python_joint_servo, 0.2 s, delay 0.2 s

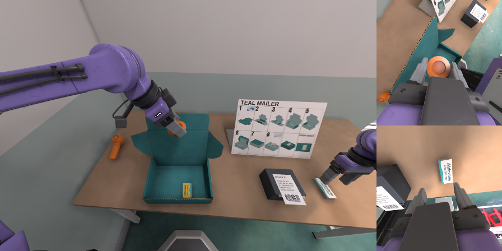R joints 141 105 48 96 -46 -141 50, 343 -587 101, -18 2 -98, -1 -100 -2, 70. L joints 141 45 72 115 -26 -76 18, 408 37 340, 16 -46 -87, -93 -36 2, 57. Torso joints 694. Base. Head 1 45. Camera 132 1 613, 71 1 -70, 1 -100 0
right.servo_j([2.462, 1.830, 0.845, 1.677, -0.796, -2.468, 0.876])
right.gripper.move(0.070)
left.servo_j([2.466, 0.777, 1.262, 2.009, -0.456, -1.322, 0.318])
left.gripper.move(0.057)
torso.move(0.694)
base.move(0.000, 0.000, 0.000)
head.move(0.012, 0.781)

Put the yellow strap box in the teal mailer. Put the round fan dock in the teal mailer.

right.servo_j([2.519, 1.808, 0.774, 1.564, -0.886, -2.396, 0.733])
left.servo_j([2.224, 0.707, 1.225, 2.125, -0.733, -0.998, 0.097])
left.gripper.move(0.047)
